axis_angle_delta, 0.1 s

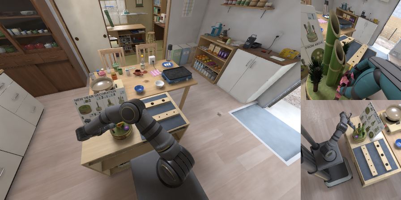R 439 266 193, 40 4 -91, 8 -100 -1, 14, tips 13 23 105, 18 51 106, 3 48 105. Base. Camera 13 131 848, 63 -25 -73, -36 -93 0

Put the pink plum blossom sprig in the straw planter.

position: 0.0 0.0 0.1; rotation: -0.57 0.81 0.17 0.1; gripper: 0.0; thumb: 0.1 0.7 -0.2; index: -0.1 -0.8 -0.2; middle: 0.0 0.0 -0.1
base: 0.0 0.0 0.0
